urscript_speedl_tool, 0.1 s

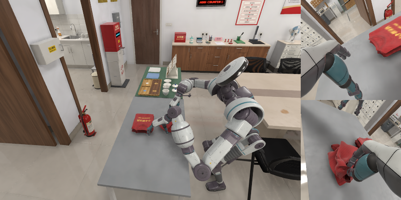R 213 963 1228, 1 100 1, -79 1 -61, 0, tips 22 51 151, 31 72 154, 6 70 153. L 41 911 903, 0 100 0, 100 0 0, 119, tips 21 14 152, 30 -130 154, 6 -130 154. Base. Camera 1075, -1 55 83, 100 2 0

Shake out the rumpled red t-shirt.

speedl(in_tool([0.011, 0.037, -0.133, -0.16, 0.04, -0.03]), a=5) # right
rq_move(255) # right
set_thumb([0.000, 0.000, 0.000]) # right
set_index([0.000, 0.000, 0.000]) # right
set_middle([0.000, 0.000, 0.000]) # right
speedl(in_tool([0.000, 0.000, 0.000, 0.00, 0.00, 0.00]), a=5) # left
rq_move(0) # left
set_thumb([0.000, 0.000, 0.000]) # left
set_index([0.000, 0.000, 0.000]) # left
set_middle([0.000, 0.000, 0.000]) # left
set_base([0.000, 0.000, 0.00])
